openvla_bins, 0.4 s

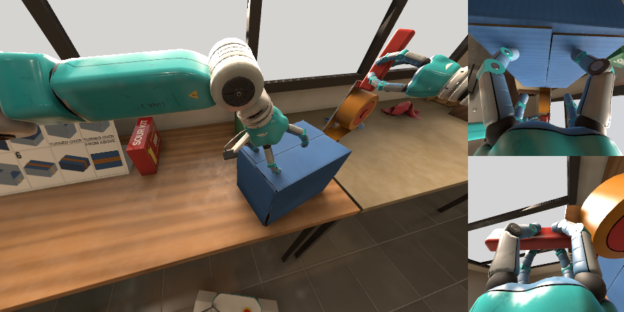R 371 -219 398, -53 -56 64, -72 69 1, 27, tips 0 -20 123, 20 0 122, 0 20 122, -20 0 123. L 105 -23 375, 49 39 78, -86 9 50, 99, tips 0 55 123, 58 0 123, 0 -57 123, -57 0 123. Base. Head 6 44. Camera 468, 0 -72 -69

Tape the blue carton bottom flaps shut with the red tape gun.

146 136 149 116 114 145 24 128 128 128 128 128 128 128 128 128 128 128 128 128 128 129 127 126 127 205 128 130 127 127 128 128 128 128 128 128 128 128 128 128 128 128 128
